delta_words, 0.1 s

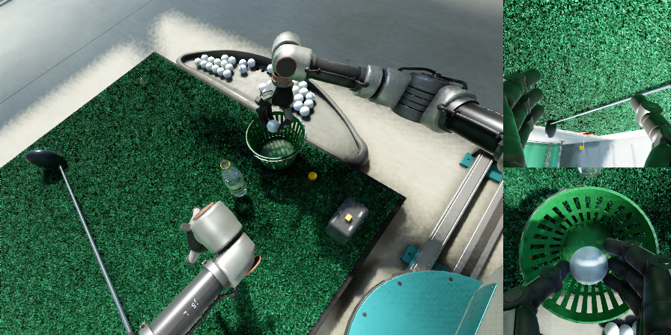R -28 618 491, -23 94 -26, -74 0 67, 39, tips 0 -27 145, 23 26 146, 0 30 147, -23 26 146. L -260 622 134, -51 85 10, -19 0 -98, 100, tips 0 59 145, 23 -58 147, 0 -58 147, -23 -58 147. Base. Camera 873, -15 87 47, 99 17 0

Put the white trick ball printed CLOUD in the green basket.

R left 2 down 28 near 4 close 15t500502499i500500500m500496499r500501500 L right 0 open 1t500500500i500500500m500500500r500500500 B500500500
